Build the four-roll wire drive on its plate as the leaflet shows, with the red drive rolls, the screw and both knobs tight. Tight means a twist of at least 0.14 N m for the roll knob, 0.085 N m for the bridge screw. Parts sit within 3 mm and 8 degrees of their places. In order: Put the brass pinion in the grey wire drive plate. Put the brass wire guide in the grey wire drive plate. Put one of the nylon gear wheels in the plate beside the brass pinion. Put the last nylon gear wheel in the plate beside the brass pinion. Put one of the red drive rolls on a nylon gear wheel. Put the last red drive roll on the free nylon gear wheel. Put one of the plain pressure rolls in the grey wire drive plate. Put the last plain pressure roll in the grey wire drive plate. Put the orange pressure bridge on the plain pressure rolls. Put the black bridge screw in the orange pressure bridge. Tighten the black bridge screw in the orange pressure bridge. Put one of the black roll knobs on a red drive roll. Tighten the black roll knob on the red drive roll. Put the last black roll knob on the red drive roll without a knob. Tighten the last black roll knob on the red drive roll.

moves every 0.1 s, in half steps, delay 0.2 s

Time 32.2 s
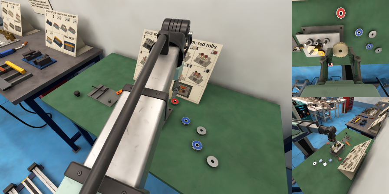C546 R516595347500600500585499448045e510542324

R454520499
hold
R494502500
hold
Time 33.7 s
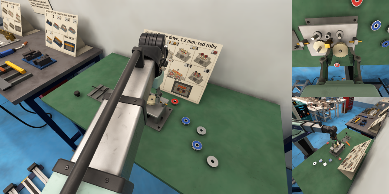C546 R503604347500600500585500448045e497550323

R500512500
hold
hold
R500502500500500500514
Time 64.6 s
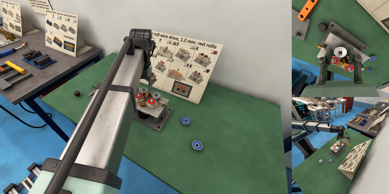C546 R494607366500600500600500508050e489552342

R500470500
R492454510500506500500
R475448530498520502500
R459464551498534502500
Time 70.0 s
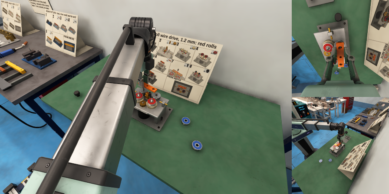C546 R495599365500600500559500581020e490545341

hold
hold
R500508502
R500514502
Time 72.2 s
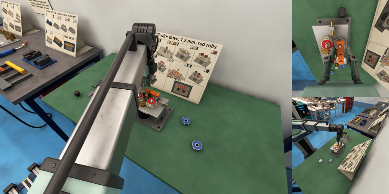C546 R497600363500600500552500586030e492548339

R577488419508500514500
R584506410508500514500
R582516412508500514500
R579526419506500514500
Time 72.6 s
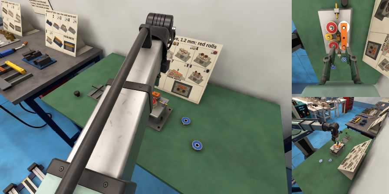C546 R507592352494600504552500586030e501540329

R567540429506500512500
R553558445504500508500
R533570463
R520578482502500502500
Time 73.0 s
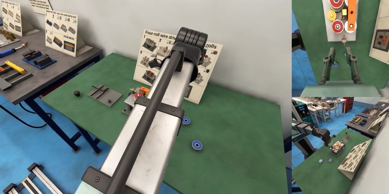C546 R520597338486599509552500586030e516544312

R508578492
R502576498
R500574500
R500568500
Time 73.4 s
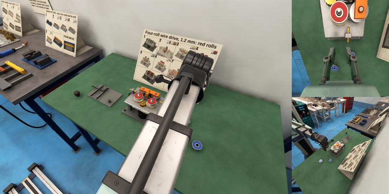C546 R523611335484598510552500586030e521555307

R500552500
R500530500
hold
hold
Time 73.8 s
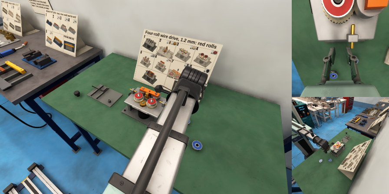C546 R523622335484598510552500586030e521566307

hold
R490508504500500502488
R480516510502502504500
R476520514502502506500
R476520514
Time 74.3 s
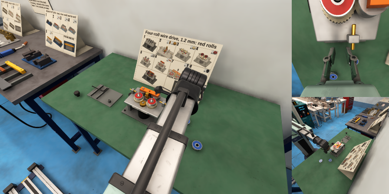C546 R523623335484598510552500586030e521567307

R478518512502500504500
R478518512504500506500
R486512508
hold
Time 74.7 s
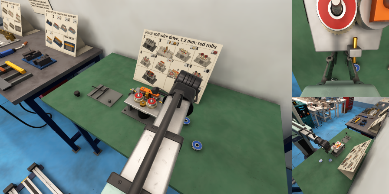C546 R519626337481598511553500585018e518570309

hold
R500500500
hold
R500500500500500500490
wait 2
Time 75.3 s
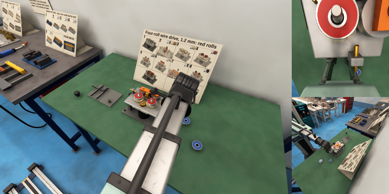C546 R517628339479597513553500585018e518572309

hold
R502498498
R510490494498498496497
R522480488496498494506
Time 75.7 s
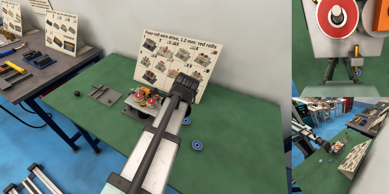C546 R517628339479597513553500585009e518572309

R530474481496498492500
R532468481496500492500
R524446486
R514418492498500496500
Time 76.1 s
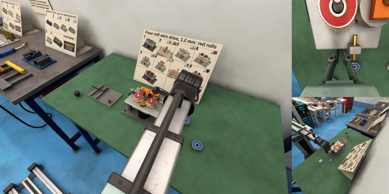C546 R521625336482598511552500586009e519569308

R504394498498496498500
R498382506498490496500
R484392522498466490500
R473412539498440482500
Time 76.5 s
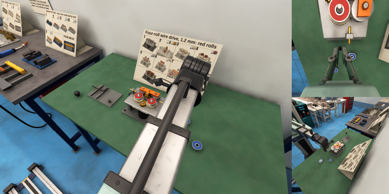C546 R523610335485598509551500586009e520558307

R461444553498418476500
R459470559496408476500
R457490559492406484500
R457496559488406496500
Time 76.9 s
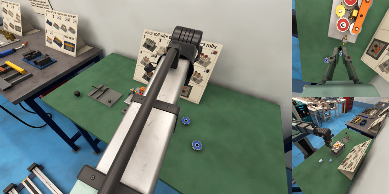C546 R518596341493600504517497598009e514544315

R455500559484408506500
R455502559484408514500
R455506559484408520500
R457510555486410524500
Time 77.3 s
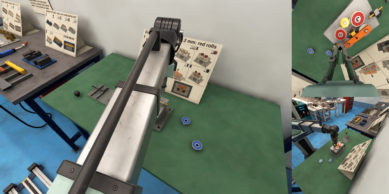C546 R511595352496600494462504592009e506542329

R463516547488422524500
R471520537492440520500
R482516522496464512500
hold
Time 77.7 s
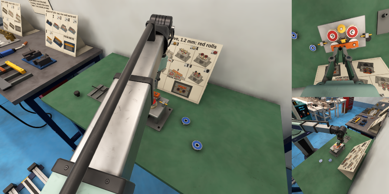C546 R504597361489598482421502561009e504544346

hold
hold
R500500500500500500500
hold
R500504500
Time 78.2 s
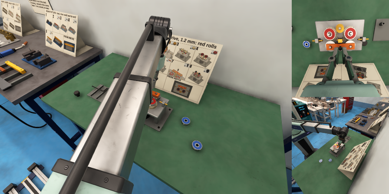C546 R502599363488597480414500552009e503546350

R500510502
R502518502
R502524502
R500522500
R500514500
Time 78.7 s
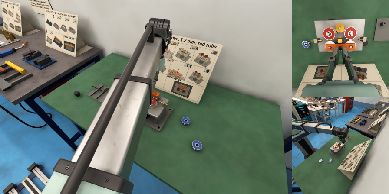C546 R502601363488597479414500551009e503548351

hold
hold
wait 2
R500502500500500500514
R500502500500500500511
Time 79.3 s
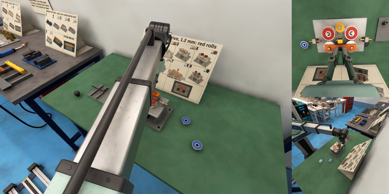C546 R502603363488597479414500552009e503550351

hold
hold
R500496500
R500488500
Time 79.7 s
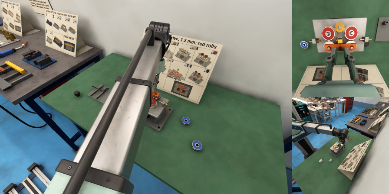C546 R502603363488597479414500552020e503550351

R498474498504498498500
R496464494512494494500
R494466490522490490500
R494478488528486485500
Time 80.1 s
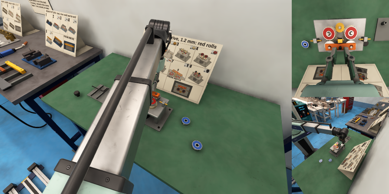C546 R502600363488597480414500551020e503549351

R496496490528486485500
R496508492522488488500
R496512496516492492500
hold
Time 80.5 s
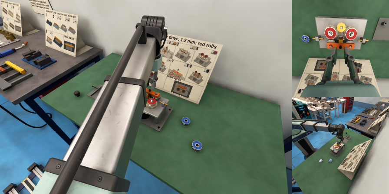C546 R501597361497600495410500544020e498544341

hold
hold
R500500500500500500480
hold
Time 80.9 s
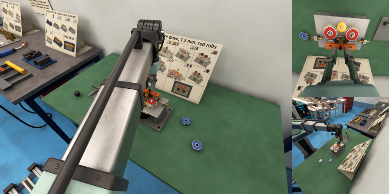C546 R501598361500600500409500542020e495545337

hold
hold
R500502500
R500508498
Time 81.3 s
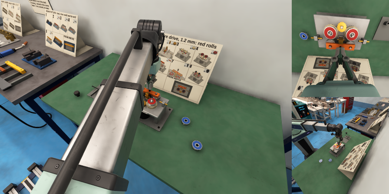C546 R501598361500600500409500542000e495545337

R500516498500502500500
R500518498
R500518500500510500500
R500512500500546500500
R500510500500590500500
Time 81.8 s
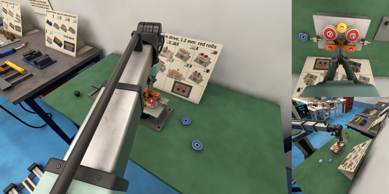C546 R501600361500600500409500542000e495547336

R500510500500624500500
R500510500500638500500
R500510500498640500500
R500510500498640500500
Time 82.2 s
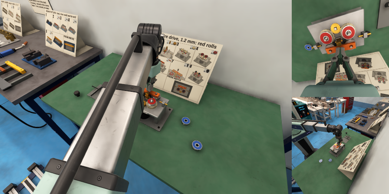C546 R501601361500600500435500576000e495547336

R500510500498640500500
R500510500500640500500
R500510500500640500500
R500510500500640500500
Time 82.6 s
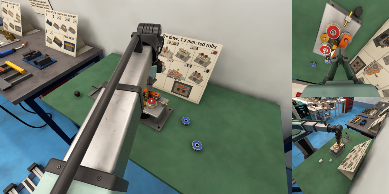C546 R501601361500600500513500599000e495547337

R502510500498640500500
R502510500498640500500
R502510500500642502500
R500510500500642500500
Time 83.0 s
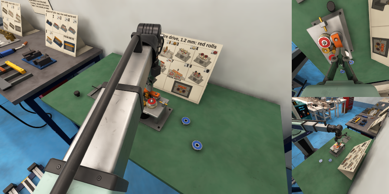C546 R501601361500600500582500557000e495547337

R500510500500640500500
R500510500498640500500
R500510500500640502500
R500510500500640502500
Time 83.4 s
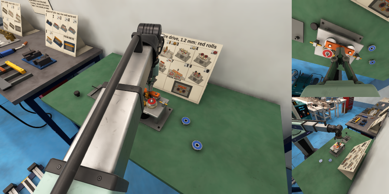C546 R501601361500600500597500477000e495547337

R500510500500640500500
R500510500498640500500
R500510500498640500500
R500510500500640500500
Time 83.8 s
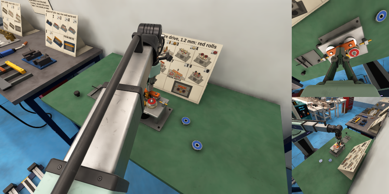C546 R501601361500600501548501412000e496547336

R500510500500642500500
R500510500500642500500
R500510500500640500500
R500510500500640500500
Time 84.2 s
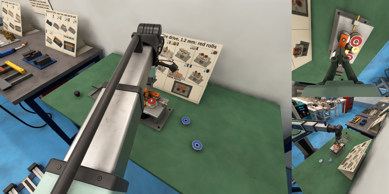C546 R501601361500600500467500406000e495547337

R500510500500640500500
R500508500500634500500
R500504500500594500500
R500498500500542500500
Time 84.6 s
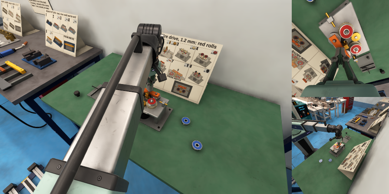C546 R501601361500600500408500461000e495547336

R500498500500470500500
R500498500500412500500
R500498500500376500500
R500500500500364500500
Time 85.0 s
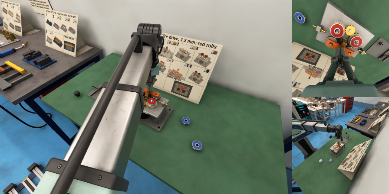C546 R501601361500600500400500495000e495547336

R500500500500362500500
R500500500500360500500
R500500500500360500500
R500500500500360500500
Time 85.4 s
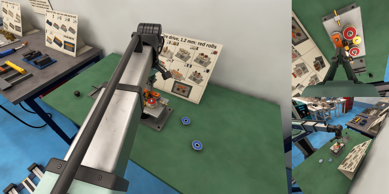C546 R501601361500600500432500427000e495547336

R500500500500362500500
R500500500500362500500
R500500500500362500500
R500500500500360500500
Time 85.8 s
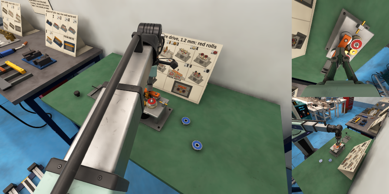C546 R501601361500600500509501400000e496547336

R500500500500360500500
R500500500500360500500
R500500500500362498500
R500500500500362498500
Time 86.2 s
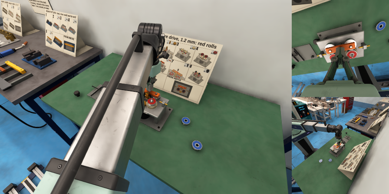C546 R501601361499600500580501440000e496547336

R500500500500362500500
R500500500500360500500
R500502500500360500500
R500502500500360500500
